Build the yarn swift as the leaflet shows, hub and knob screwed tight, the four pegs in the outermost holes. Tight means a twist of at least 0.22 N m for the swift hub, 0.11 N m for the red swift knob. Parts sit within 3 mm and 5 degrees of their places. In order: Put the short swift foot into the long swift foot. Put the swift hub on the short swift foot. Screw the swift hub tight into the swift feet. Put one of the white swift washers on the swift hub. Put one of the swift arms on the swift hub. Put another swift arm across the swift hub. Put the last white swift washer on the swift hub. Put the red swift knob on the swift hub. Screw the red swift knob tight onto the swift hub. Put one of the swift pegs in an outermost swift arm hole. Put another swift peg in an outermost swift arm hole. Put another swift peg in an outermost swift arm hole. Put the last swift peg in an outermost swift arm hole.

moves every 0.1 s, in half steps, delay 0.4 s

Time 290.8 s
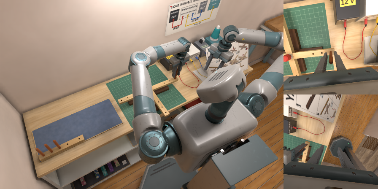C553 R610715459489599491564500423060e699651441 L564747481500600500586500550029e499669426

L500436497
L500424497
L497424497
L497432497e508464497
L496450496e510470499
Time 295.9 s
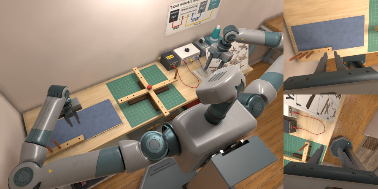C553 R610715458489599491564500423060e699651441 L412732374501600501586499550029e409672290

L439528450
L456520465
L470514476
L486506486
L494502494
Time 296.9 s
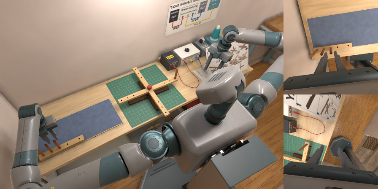C553 R610715458489599491564500423060e699651441 L387740355501600500586499550029e415675275

L506496500
L507496501
hold
hold
hold
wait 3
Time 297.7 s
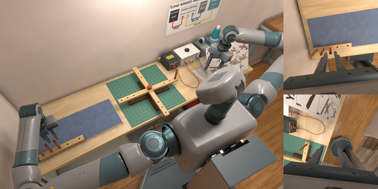C553 R610715458489599491564500423060e699651441 L388739356500600500586499550029e415675275

hold
L501498499
hold
L501502499
L499506499
L499516499
L500528497
L503540497
L503548497
L501550499
L501550499
L503550497
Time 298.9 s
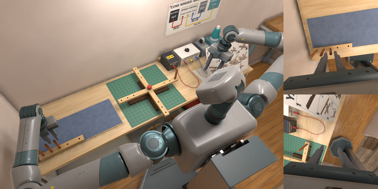C553 R610715458489599491564500423060e699651441 L387742356500600500586499550029e415675275

L503548497
L503542497
L501530499
L501520499
hold
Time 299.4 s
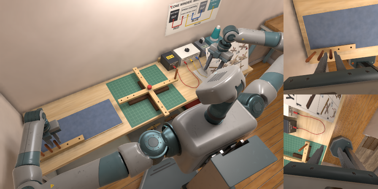C553 R610715458489599491564500423060e699651441 L387752355501600500586499550029e415676275

hold
hold
L501496499500500500471
hold
hold
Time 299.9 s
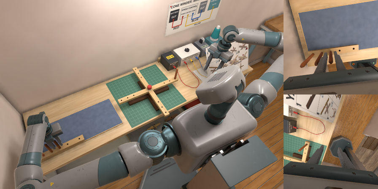C553 R610715458489599491564500423060e699651441 L387759355501600500586499550029e414676276

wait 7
L504492499
L504482499
L501464499
L501446499
L504430504
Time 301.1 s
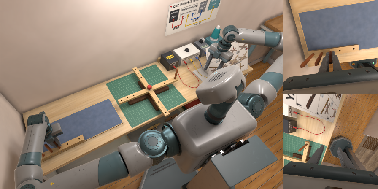C553 R610715458489599491564500423060e699651441 L387759355501600500586499550013e414676276

L511424514
L531436543
L552454569
L570472596
L579482611
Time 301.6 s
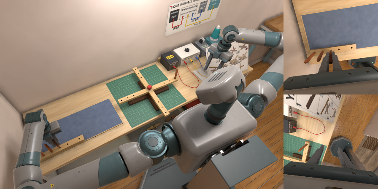C553 R610715458489599491564500423060e699651441 L387752356500600500586499550013e415675275

L585486616500500500500
L587486616
Re499500501 L587486616e476488617
L587488616
L583488618
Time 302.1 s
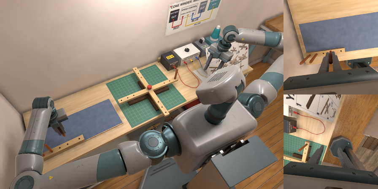C553 R610715459489599491564500423060e699651441 L397743370500600500586500550013e411674286

L583490618
L582490619
L582490619e505486636
L582490616e512490637
L583490615e519490636
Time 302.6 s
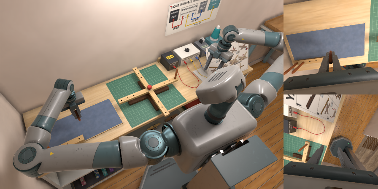C553 R610715458489599491564500423060e699651441 L414740394500600500586500550013e406673309

L586488615e526490634
L586486615
L585484616
L582486616
L580488618
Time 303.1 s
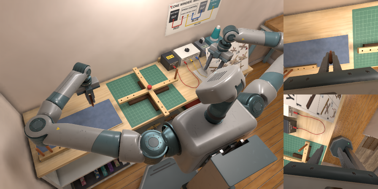C553 R610715459489599491564500423060e699651441 L430739418500600499586500550013e407671337

L579488619
L579488619e570494625
L580488618e577492620
L582486616e585490616
L583486615e592494612
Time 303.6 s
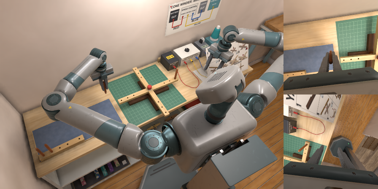C553 R610715459489599491564500423060e699651441 L446737440500600499586500550013e415669364

L582488611e600494612
L582492608
L577498601
L575500595
L569504584
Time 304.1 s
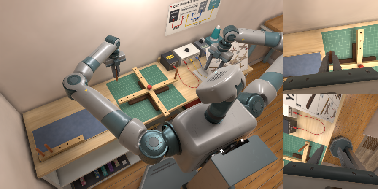C553 R610715459489599491564500423060e699651441 L464734468501600499586500550013e431667389

L566506572
L562508562
L559512557
L551520548
L541530538
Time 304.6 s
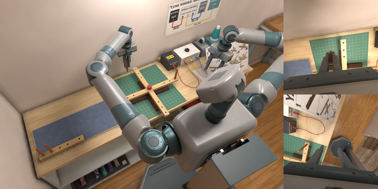C553 R610715459489599491564500423060e699651441 L480734489501600499586500550013e452668408

L523532523
L510528510
L501516501
hold
hold
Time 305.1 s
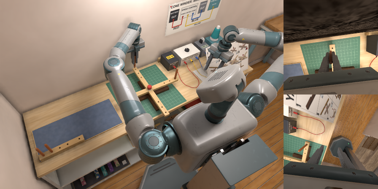C553 R610715459489599491564500423060e699651441 L492737501500600499586500550013e470671418

hold
hold
hold
hold
hold
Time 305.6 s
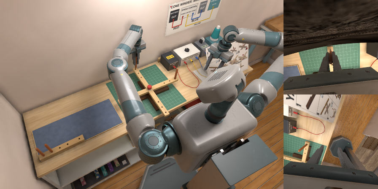C553 R610715459489599491564500423060e699651441 L493741503500600500586500550013e472673419

L499498496
L496498493e504494501
hold
hold
L497496494
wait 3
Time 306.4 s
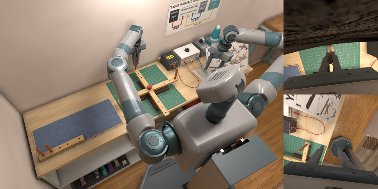C553 R610715459489599491564500423060e699651441 L493741502500600500586500550013e472672419

L500500497
L500502497
L500506497
L499506499
hold
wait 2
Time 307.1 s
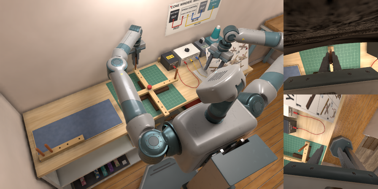C553 R610715459489599491564500423060e699651441 L493741502500600500586500550013e472672419

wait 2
L500500497
L500502497
L501504499
L499506499
L499506499
L499506496
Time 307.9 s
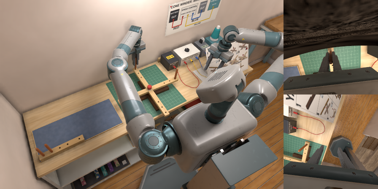C553 R610715459489599491564500423060e699651441 L493742503500600500586500550013e472673419

L499506496
L499506496
hold
hold
hold
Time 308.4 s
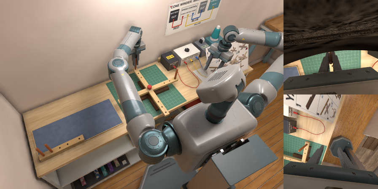C553 R610715459489599491564500423060e699651441 L493744503500600500586500550013e473674420

hold
hold
hold
L500498494
hold
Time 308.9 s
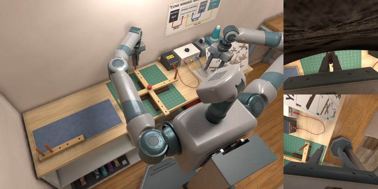C553 R610715459489599491564500423060e699651441 L493745503500600500586500550013e473674420

hold
hold
hold
hold
hold
hold
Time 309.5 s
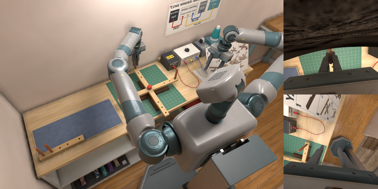C553 R610715459489599491564500423060e699651441 L493745503500600500586500550013e472674419

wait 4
L499500496
L499504496
L499506496
L499508496
L499508496
L501508496
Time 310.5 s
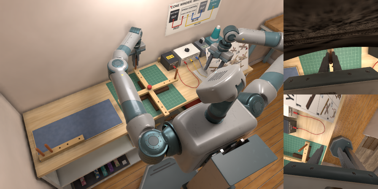C553 R610715459489599491564500423060e699651441 L493745503500600500586500550013e472674419

L501506496
L499504496
L499502496
hold
hold
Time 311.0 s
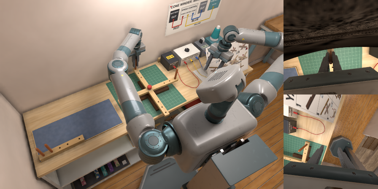C553 R610715459489599491564500423060e699651441 L493747503500600500586500550013e472675419

hold
hold
L499496496
L499492496
L499490496
L499488496
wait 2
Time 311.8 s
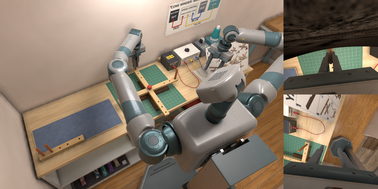C553 R610715459489599491564500423060e699651441 L493748503500600500586500550013e472676419

hold
hold
hold
L500492494
L500488497
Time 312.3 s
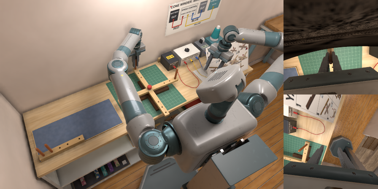C553 R610715459489599491564500423060e699651441 L493746503500600500586500550013e472675419

L500482497
L499480496
L499480496
L499480496
L499482496
L500484497
L500492497
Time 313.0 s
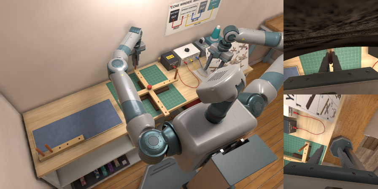C553 R610715459489599491564500423060e699651441 L493744503500600500586500550013e472674419

L500498497
L499504496
L499504496
hold
L499500496
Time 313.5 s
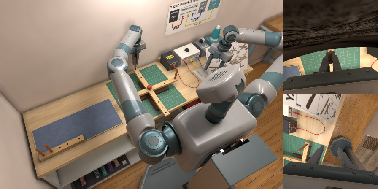C553 R610715459489599491564500423060e699651441 L493741503500600500586500550013e472673419

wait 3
L499500496
L500504497
L500506497
L501508496
L500508494
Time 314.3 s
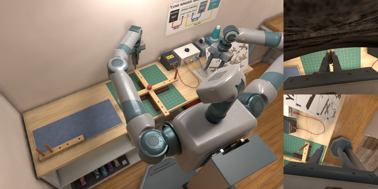C553 R610715459489599491564500423060e699651441 L493742503500600500586500550013e472673419

L499508496
L499508496
L499508496
L500508497
L499506496
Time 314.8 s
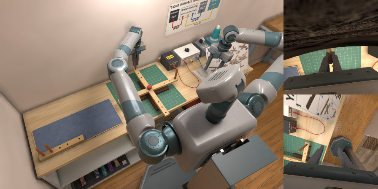C553 R610715459489599491564500423060e699651441 L493744503500600500586500550013e472674419

hold
L499500496
hold
hold
hold
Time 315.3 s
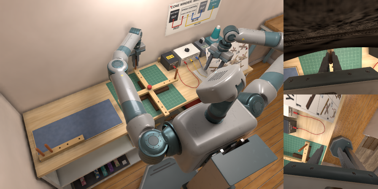C553 R610715459489599491564500423060e699651441 L493746503500600500586500550013e472675419

L500500497
L500502497
L500504497
L499506496
L499506496
L499506496
L499506496
L499506496
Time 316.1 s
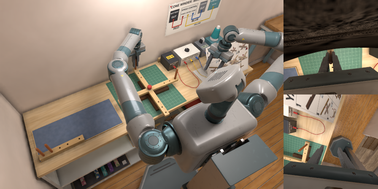C553 R610715459489599491564500423060e699651441 L493747503500600500586500550013e472676419

hold
hold
hold
L500498497
hold
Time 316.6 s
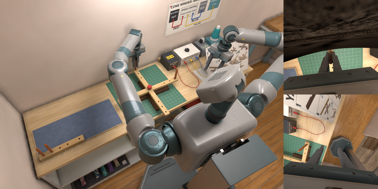C553 R610715459489599491564500423060e699651441 L493748503500600500586500550013e472677419

hold
hold
hold
hold
L499500496
hold
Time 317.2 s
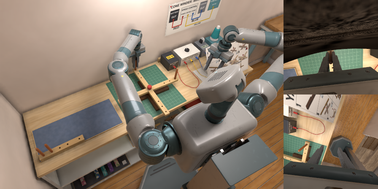C553 R610715459489599491564500423060e699651441 L493749503500600500586500550013e473677420

L499502496
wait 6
L500500497
hold
L500502497
hold
hold
hold
